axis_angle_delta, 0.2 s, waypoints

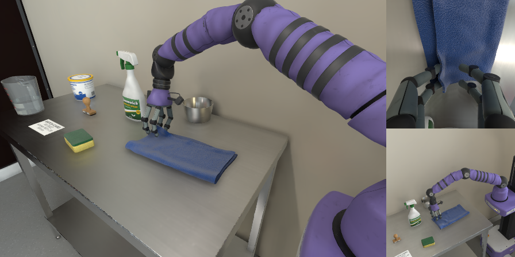R 685 -107 29, -2 26 -97, -9 96 26, 32, tips 18 -24 147, 18 24 147, -18 24 146, -18 -24 147. Camera 205 356 398, 50 -72 -48, -82 -58 1

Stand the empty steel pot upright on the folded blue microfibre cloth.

position: 0.0 0.0 0.2; gripper: 3.1; thumb: 0.0 0.0 0.0; index: 0.0 0.0 0.0; middle: 0.0 -0.1 0.0; ring: 0.0 0.0 0.0
